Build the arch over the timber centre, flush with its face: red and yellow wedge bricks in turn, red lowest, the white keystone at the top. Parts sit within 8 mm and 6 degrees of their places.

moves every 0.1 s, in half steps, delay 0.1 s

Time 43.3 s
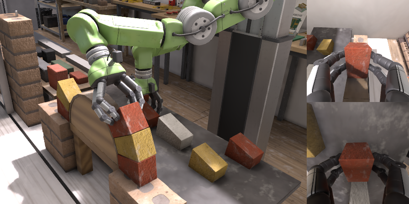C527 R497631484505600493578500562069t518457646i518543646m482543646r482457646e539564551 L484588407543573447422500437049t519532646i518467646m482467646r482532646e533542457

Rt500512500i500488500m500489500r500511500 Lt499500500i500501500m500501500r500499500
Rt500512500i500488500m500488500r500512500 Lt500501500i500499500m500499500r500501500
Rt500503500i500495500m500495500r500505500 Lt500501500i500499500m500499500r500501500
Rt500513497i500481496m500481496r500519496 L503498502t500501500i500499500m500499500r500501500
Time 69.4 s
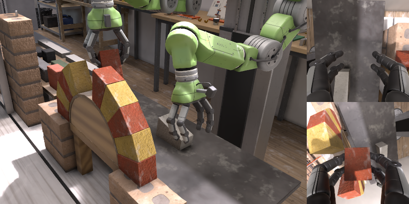C527 R468567451505600503593494536049t518467646i518532646m482532646r482467646e510530511 L530608418516597480422500438070t518543647i518457646m482456646r482543646e587564466

R441488468523462523500
R449504481520468520500
R462508494513474515500
R477506500507484510500
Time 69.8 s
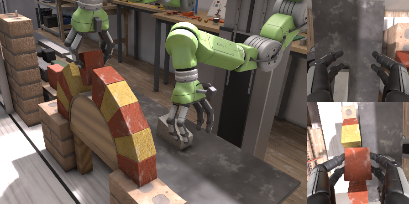C527 R456565445488597520582499558049t518467646i518532646m482532646r482467646e505520498 L530608418516597480422500438070t518543647i518457646m482456646r482543646e587564466

hold
R499498504500498503500
hold
R500496503
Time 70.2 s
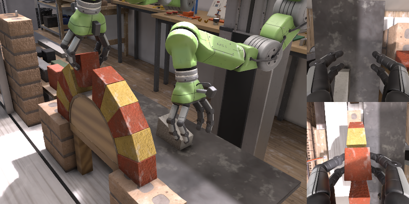C527 R454566445483596521579500562049t518467646i518532646m482532646r482467646e505521496 L530608418516597480422500438070t518543647i518457646m482456646r482543646e587564466

hold
hold
R500496503 L499498502
hold
hold
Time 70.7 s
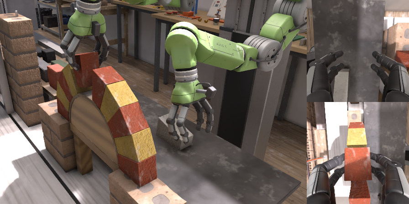C527 R454566445483596521579500562049t518467646i518532646m482532646r482467646e505521496 L530608418516597480422500438070t518543647i518457646m482456646r482543646e587564466

hold
R501506506497500500500
R498516509
R497518508
R498514506498500499500
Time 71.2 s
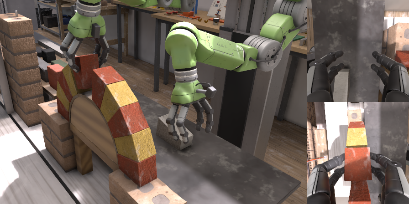C527 R453569446483596520579501562049t518467646i518532646m482532646r482467646e505523497 L530608418516597480422500438070t518543647i518457646m482456646r482543646e587564465

R499510504
R502506504
R502500504
hold
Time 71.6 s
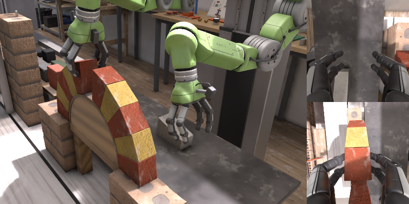C527 R453572447484597520579500562049t518467646i518532646m482532646r482467646e505526498 L530608418516597480422500438070t518543647i518457646m482456646r482543646e587564465

hold
R502496501
hold
R502498501t501525492i500464487m500464486r500537486
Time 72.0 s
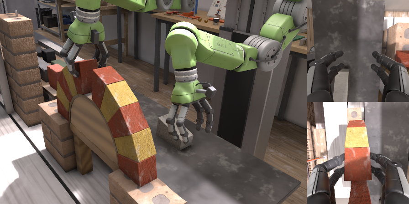C527 R453572447484597520579500562049t518467646i518532646m482532646r482467646e505526498 L530608418516597480422500438070t518543647i518457646m482456646r482543646e587564465

Rt500509498i500487497m500487497r500513497
Rt500499500i500500501m500500501r500499500
Ri500501500m500501500r500499500
Rt500499500i500501500m500501500r500499500
Rt500499500i500502500m500502500r500499500
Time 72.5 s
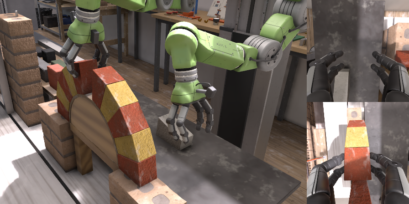C527 R453572446484597520579500562055t518464646i518534646m482535646r482464646e505526498 L530608418516597480422500438070t518543647i518457646m482456646r482543646e587564465

Rt500495500i500506500m500506500r500495500
Rt500492500i500509500m500509500r500492500
Rt500494500i500507500m500507500
Rr500496500
R501498506m500501500r500499500 L499500504
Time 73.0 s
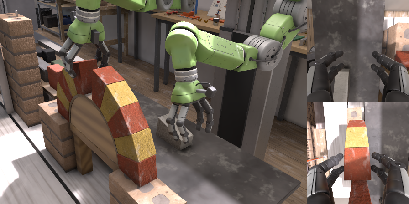C527 R453572447484597520579501562069t518457646i518542646m482542647r482457646e505526498 L530608418516597480422500438070t518543647i518457646m482456646r482543646e587564465

R496486512498498499500 L494502518495500496500
R486472522495498496500 L488504536489498494500
R474460538492500494500 L481506558484498491500
R463456552489502492500 L476508575480498487500
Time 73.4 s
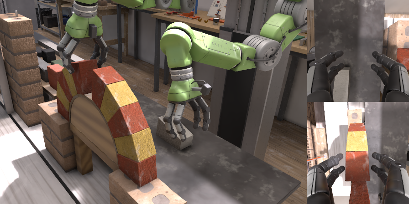C527 R451568449485597517578501563070t518457646i518542646m482543646r482457646e504525499 L528609422519595475422499437070t518543647i518457646m482456646r482543646e587564466

R452466569484502488500 L470512585477498485500
R448482581484504485500 L465512592477500485500
R452504586484504485500 L464512596475500483500
R459520590484504485500 L468510594476498482500
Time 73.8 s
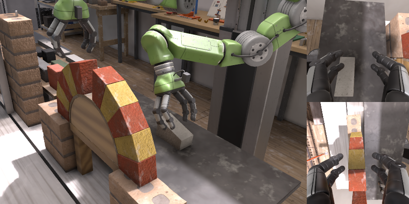C527 R441563464494600506579501561070t518457646i518542646m482543646r482457646e499523509 L522611441529586459422497437070t518543647i518457646m482456646r482543646e582561470

R467532593487506485500 L473504588480500480500
R472534592487506485500 L478496579483500479500
R481532594485502486500 L487494563487500485500
R487528596487500487500 L493494542491500488500
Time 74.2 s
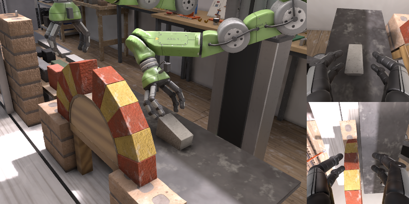C527 R434570483506600494582499558070t518457646i518542646m482543646r482457646e495528522 L516611458541573446422498438070t518543647i518457646m482456646r482543646e567553478

R500522598487498490500 L499496522
R512514597489496492500 L504498505501500498500
R518510592489494494500
R518506582489494494500
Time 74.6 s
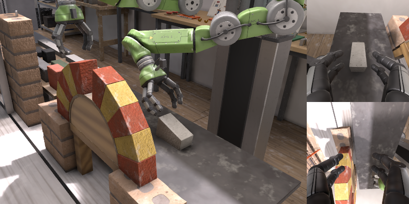C527 R434574504513598484580499560070t518457646i518542646m482543646r482457646e497532535 L515611462544570444422500438070t518543647i518457646m482456646r482543646e561549481

R516504565494496495500
R512502544495496496500 L500498500
R507502523
hold
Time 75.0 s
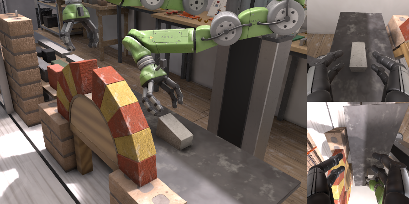C527 R437575517516596479578501562070t518457646i518542646m482543646r482457646e501532543 L515611462544570444422500438070t518543647i518457646m482456646r482543646e561549481

hold
hold
hold
L503500500
R504498498
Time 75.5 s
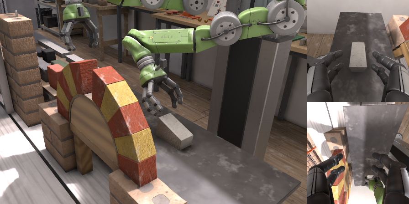C527 R437575517516597479578501562070t518457646i518542646m482543646r482457646e501531543 L515611462544571444422500438070t518543647i518457646m482456646r482543646e561549481

L503500500
hold
hold
L506510495
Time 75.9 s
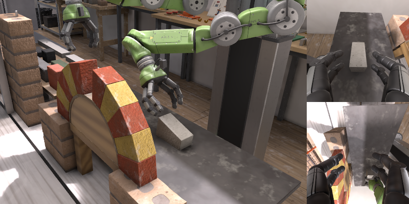C527 R437575517516597479578500562070t518457646i518542646m482543646r482457646e502531543 L515611462544571444422500438070t518543647i518457646m482456646r482543646e561549481

R504498501 L510524490e502512497
L514536485e504512495
L512542484e505514494
L515546484e505518494
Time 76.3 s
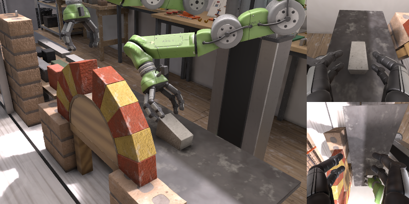C527 R437575517516597479578501562070t518457646i518542646m482543646r482457646e502531543 L517617460544570444422500438070t518543647i518457646m482456646r482543646e562551480

Re498498499 L515548484e505518494
L515544484
L514540485
L510532490
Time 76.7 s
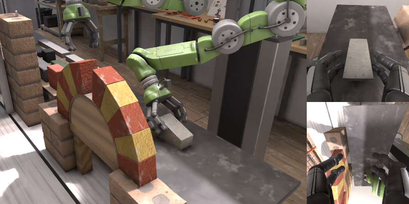C527 R437575517516597479578501562070t518457646i518542646m482543646r482457646e502531543 L520627457544570444422500438070t518543647i518457646m482456646r482543646e563555479

L508522493
L505510496
hold
hold
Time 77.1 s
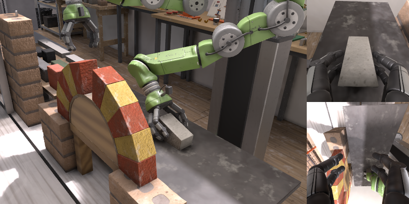C527 R437575517516597479578500562070t518457646i518542646m482543646r482457646e502531543 L521631455544570444422500438070t518543647i518457646m482456646r482543646e563557478

hold
Lt500494500i500506500m500506500r500494501
Lt500489500i500511500m500511500r500488501
Lt500488500i500512500m500512500r500488500
Lt500497500i500505500m500505500r500495500
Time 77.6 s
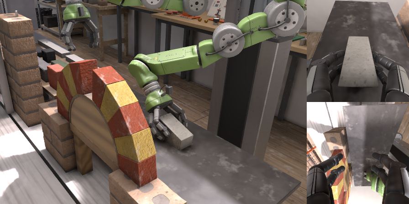C527 R437575517516597479578500562070t518457646i518542646m482543646r482457646e502531543 L521631455544571444422500438056t518535647i518463646m482463646r482536647e564557478

L504500501t500487497i500519496m500519496r500481495
Lt500473491i500537487m500537487r500463486
Lt500464485i500547478m500546478r500452477
Lt500465486i500545479m500545479
R503498500 L500492503503500502500r500453478
L497482508510500507500
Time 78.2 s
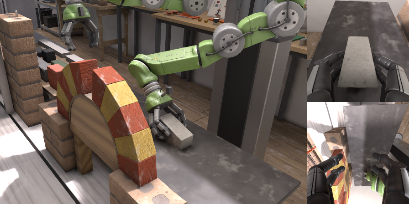C527 R437575517516597479578500562070t518457646i518542646m482543646r482457646e502531543 L521631455544571445422500438049t518533646i518468646m482468646r482533646e564557478

L490466513516500515500t500467487r500454479
L488450516524500521500
L484436518531500521500
L476430515534504521500
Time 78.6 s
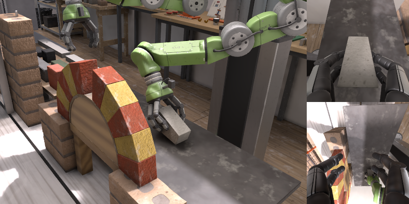C527 R437575517516596479578500562070t518457646i518542646m482543646r482457646e502531543 L518624459535583456422500438049t518532646i518468646m482468646r482533646e570556476

L464430508538512519500
L454430495541520516500
L447430484540528513500
L440428477539534512500
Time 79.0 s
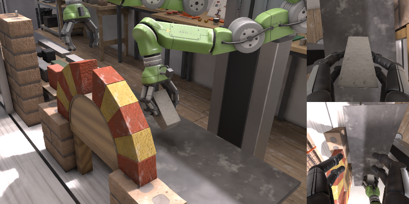C527 R437575517516597479578500562070t518457646i518542646m482543646r482457646e502531543 L510610460520596480415506448049t518532646i518468646m482468646r482533646e575552473

L438426473537538511500
L439424471536538512500
L442420471535536517500
L445418473534532518500
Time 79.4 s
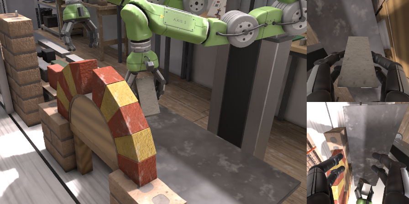C527 R437575517516597479578500562070t518457646i518542646m482543646r482457646e502531543 L496596455509600504403510476049t518533646i518468646m482468646r482533646e567546467

L450412477534526518500
L454406478532516517500
L459400481530502513500
L465396483528490509500
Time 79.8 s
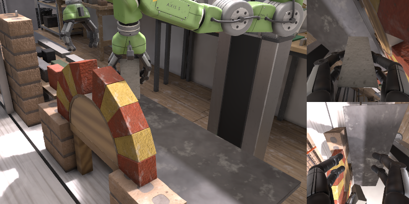C527 R437575517516597479578501562070t518457646i518542646m482543646r482457646e502531543 L484578451499596528400501493049t518532646i518468646m482468646r482533646e558535459

L471394483526476502500
L473396482525462497500e479432469
L473408477522452497500e486458469
L469432464520446500500e493484470
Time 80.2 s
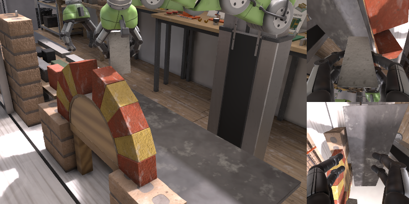C527 R437575517516597479578500562070t518457646i518542646m482543646r482457646e502531543 L476556447490589545404503473049t518532646i518468646m482468646r482533646e552520451

L463462456516450505500
L459494451512458511500
L460514454506470515500
L467522465503482515500e501526486
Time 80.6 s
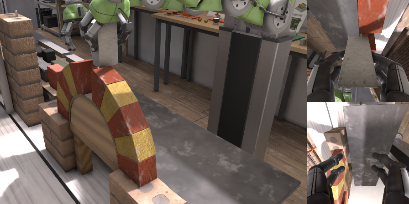C527 R437575516516597479578501562070t518457646i518542646m482543646r482457646e502531543 L467551438471583548418504443049t518532646i518468646m482468646r482533646e550520445

Re497498498 L479514479502490511500e499516492
L493506492e500508497
L503498500
hold
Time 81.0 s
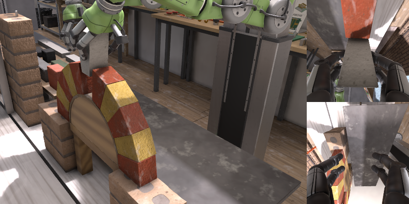C527 R437575516516597479578500562070t518457646i518542646m482543646r482457646e502531543 L462554434463580547422501438049t518532646i518468646m482468646r482533646e550524443

L504496501499500502500
hold
hold
L506506499
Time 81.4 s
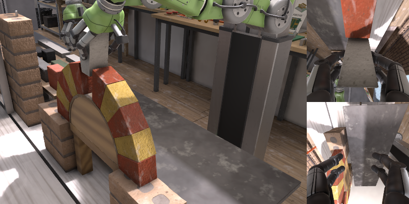C527 R437575517516597479578500562070t518457646i518542646m482543646r482457646e502531543 L462554434463580547422500438049t518532646i518468646m482468646r482533646e550524443

L506516499
L506526499
L506528499
L506532499498500499500
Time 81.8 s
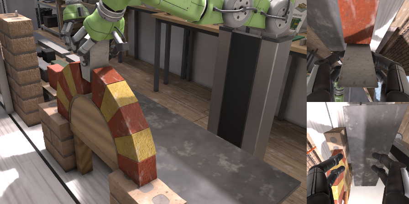C527 R437575517516597479578500562070t518457646i518542646m482543646r482457646e502531543 L462559434463580547422500438049t518532646i518468646m482468646r482533646e551526443

L506532499
L504528501
L504524501
L504520501
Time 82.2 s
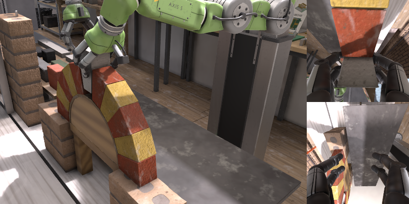C527 R437575517516597479578500562070t518457646i518542646m482543646r482457646e502531543 L463567434464581546422500438049t518532646i518468646m482468646r482533646e551531444

L504516501
L504510501
L503504500
hold
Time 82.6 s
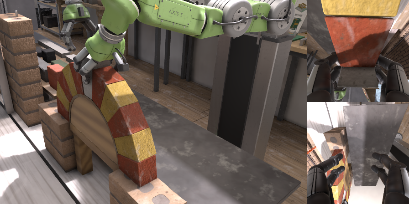C527 R437575516516597479578500562070t518457646i518542646m482543646r482457646e502531543 L463571434463581546422500438049t518532646i518467646m482468646r482533646e552533444

hold
hold
L503502500t500474492i500536487m500536487r500464487
Lt500491498i500513497m500513497r500487497
Lt500501500i500500501m500500501r500501500
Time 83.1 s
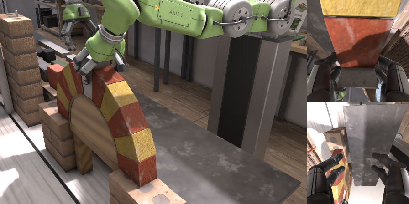C527 R437575517516597479578501562070t518457646i518542646m482543646r482457646e502531543 L463571434463581546422500438050t518533646i518467646m482467646r482533646e552533444

L503502500500500500500t500501500i500499500m500499500r500501500
Lt500502500i500499500m500499500r500501500
Lt500502500i500499500m500499500r500502500
Lt500505500i500495500m500495500r500505500
Lt500510500i500489500m500489500r500511500
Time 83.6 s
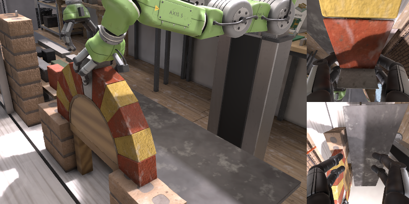C527 R437575517516597479578500562070t518457646i518542646m482543646r482457646e502531543 L463572434463581546422500438056t518536646i518464646m482464646r482536646e552533444

Lt500508500i500491500m500490500r500509500
Lm500494500
Lm500499500
hold
L504496501
L502478501
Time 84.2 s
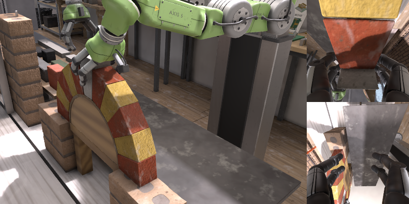C527 R437575517516597479578501562070t518457646i518542646m482543646r482457646e502531543 L463572434463581546422500438074t518544646i518455646m482455646r482545646e552533444

L502456501
L500430503497500500500
L502412507496504502500
L507404510490512507500
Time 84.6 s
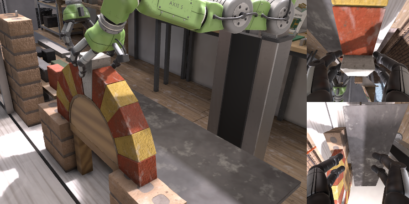C527 R437575517516597479578500562070t518457646i518542646m482543646r482457646e502531543 L462563434463581546422499438074t518544646i518455646m482455647r482545646e551529444

L512412517485522513500
L524452528476538525500
L536492538467554533500
L552526547459564537500
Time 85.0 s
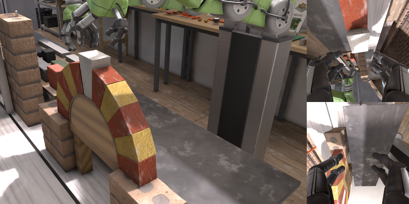C527 R437575517516597479578500562070t518457646i518542646m482543646r482457646e502531543 L465547438461582542414484452074t518545646i518455646m482455647r482545646e552524446

L564544551455566536500
L574558541458556526500
L579564525465538513500
L577572501475514496500
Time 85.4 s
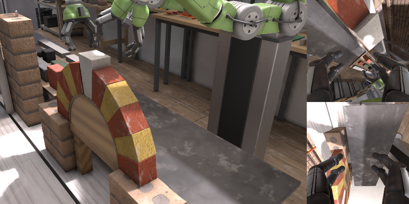C527 R437575517516597479578500562070t518457646i518542646m482543646r482457646e502531543 L477555447457584534411454502074t518545646i518455646m482455647r482545646e565539455

L575574481486490482500
L575566467495468471500
L581552463501454463500
L585540464502444461500
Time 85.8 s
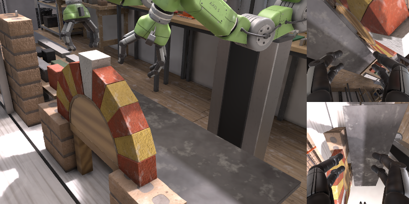C527 R437575517516597479578500562070t518457646i518542646m482543646r482457646e502531543 L493570444465591521407463504074t518545646i518455646m482455647r482545646e577547461

L585534467502438461500e530488510
L584528469502436464500e524496508
L576524473501440468500e521500506
L563522477501450476500e516502505
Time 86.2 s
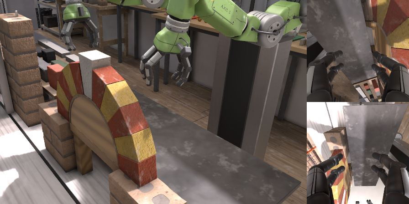C527 R437575517516597479578500562070t518457646i518542646m482543646r482457646e502531543 L511577437483598512408489462074t518545646i518455646m482455647r482545646e584545464

L548518484501462483500
L526510492500480490500
hold
L503500500
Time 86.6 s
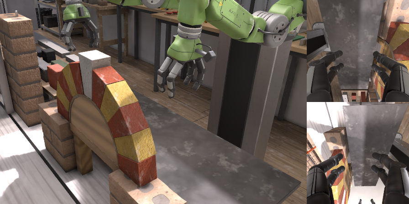C527 R437575516516597479578500562070t518457646i518542646m482543646r482457646e502531543 L521581433492599509421500438074t518545646i518455646m482455647r482545646e588545465

hold
hold
hold
hold
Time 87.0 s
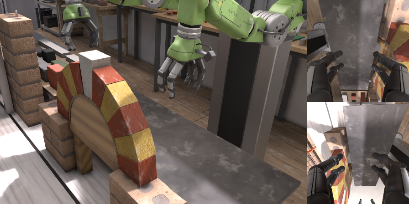C527 R437575517516597479578500562070t518457646i518542646m482543646r482457646e502531543 L521581433493599509421500438074t518545646i518455646m482455647r482545646e588545465

hold
hold
hold
hold
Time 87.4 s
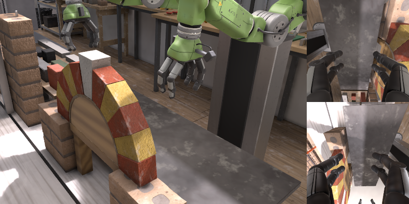C527 R437575517516597479578500562070t518457646i518542646m482543646r482457646e502531543 L521581433493599509421500438074t518545646i518455646m482455647r482545646e588545465

done
